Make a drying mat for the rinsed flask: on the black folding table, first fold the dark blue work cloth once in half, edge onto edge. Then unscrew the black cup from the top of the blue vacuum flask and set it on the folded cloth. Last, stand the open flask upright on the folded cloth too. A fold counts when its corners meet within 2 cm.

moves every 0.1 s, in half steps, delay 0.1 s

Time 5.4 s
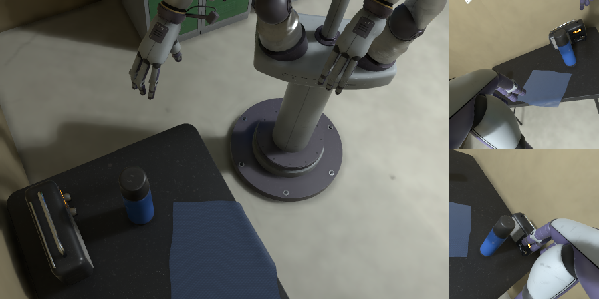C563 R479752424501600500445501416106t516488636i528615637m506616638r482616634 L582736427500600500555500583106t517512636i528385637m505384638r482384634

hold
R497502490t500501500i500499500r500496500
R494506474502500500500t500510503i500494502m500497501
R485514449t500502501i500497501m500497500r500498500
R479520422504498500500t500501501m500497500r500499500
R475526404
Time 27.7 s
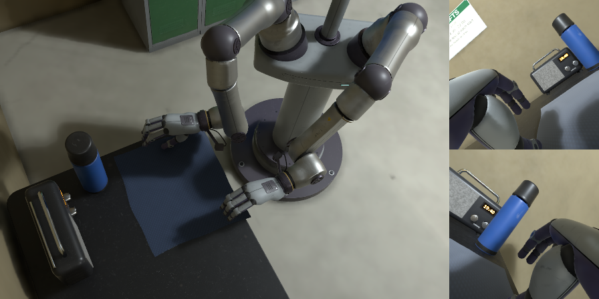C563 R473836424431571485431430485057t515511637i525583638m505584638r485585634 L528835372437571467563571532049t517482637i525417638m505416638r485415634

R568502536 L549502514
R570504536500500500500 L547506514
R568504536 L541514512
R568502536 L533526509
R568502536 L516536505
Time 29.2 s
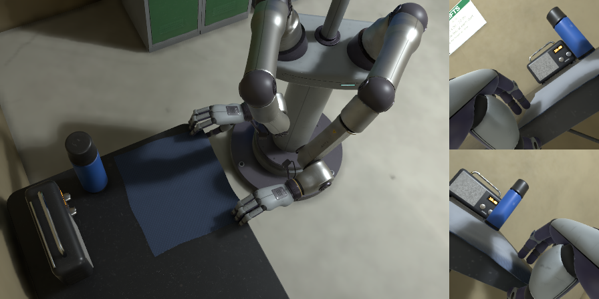C563 R502850440431571485431429485048t517519637i525583638m505584638r485585634 L534849372437571468563571532048t517481637i525417638m506416638r485415634

R481500492 L489500495
R487500493 L491500495
R491500495 L494500497
R494500497t501502500
Rt502504500
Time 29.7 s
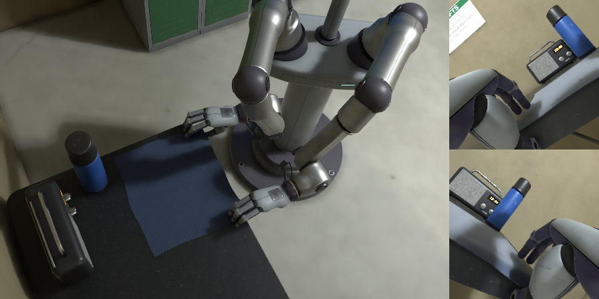C563 R499850438431571485431430485051t515516637i525583638m505584638r485585634 L533849372437571467563571532048t517481637i525417638m506416638r485415634

L500500498
Rt502506500
Rt503506500 L498500498t500499499
Rt503507500 L492500497
L491500495t499498499
Rt503508500
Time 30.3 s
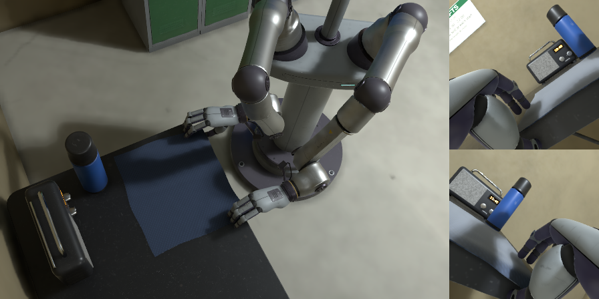C563 R499850438431571485430430485051t515516637i525583638m505584638r485585634 L532849371437571468563571532051t517484636i525417638m506416638r485415634

Lt499495500
Rt504509500 Lt499494500
hold
R502500500t504510500 L502498500t499493500
R514494501t504510499 L512494503t499492500
R516492501 L516492501
Lt500495500
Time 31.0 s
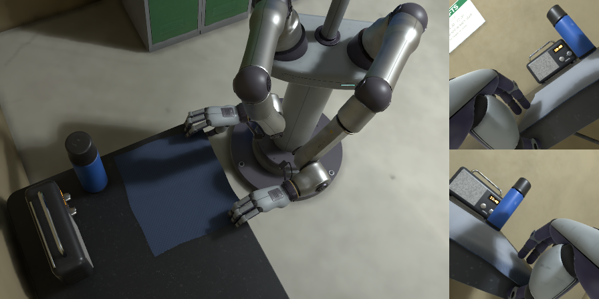C563 R501849439431571485431430485044t518523637i525583638m505584638r485585634 L534848372437571467563571532045t516479637i525417638m506416638r485415634

R502500502 L502500502t500502500
Rt500499500 Lt501504500
hold
R502498500t498503501i499494500m500494500r500495500 L502500500t501496500i500505500m500505500r500505500
R502496500t498502501 L502498500t500496500
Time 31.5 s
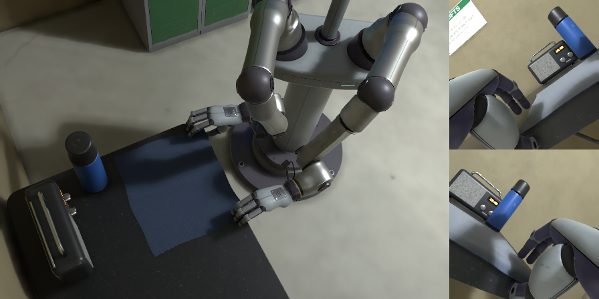C563 R501849439431571485431429485042t519525636i525583638m506584638r485584634 L534848372437571467563571532047t517480637i525417638m505417638r485416634

R502496502t498503501m500494500r500495500 L504496502t500496500r500505500
R502496502t499504500i499494500m500494500r500495500 L504496502t500496500i500505500m500505500r500505500
R504496502t499505500i499494500m500494500r500495500 L504496502m500505500r500505500
R504496502t500505500i499494500m500494500r500494500 L502494502t500497500i500505500r500505500
R504496502t500505500i499494500m500494500r500494500 L502494502t500496500i500505500m500505500r500505500
